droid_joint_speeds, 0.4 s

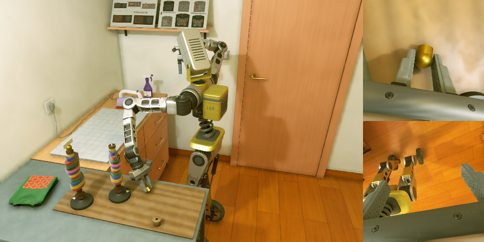R joints 1 118 36 120 -47 103 -136, 273 -297 1256, 0 0 -100, 0 -100 0, 110. L joints 88 10 124 110 78 41 59, 123 529 877, -45 12 -88, 26 97 0, 26. Torso joints 482. Base. Camera -535 1504 1894, 37 -80 -47, -91 -41 -2

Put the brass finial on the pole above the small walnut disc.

[0.00, 0.00, 0.00, 0.00, 0.00, 0.00, 0.00, 0.00, 0.51, 0.64, 0.00, 0.21, 0.67, 0.13, -1.29, 0.85, 0.000, 0.000, 0.000, 0.000]
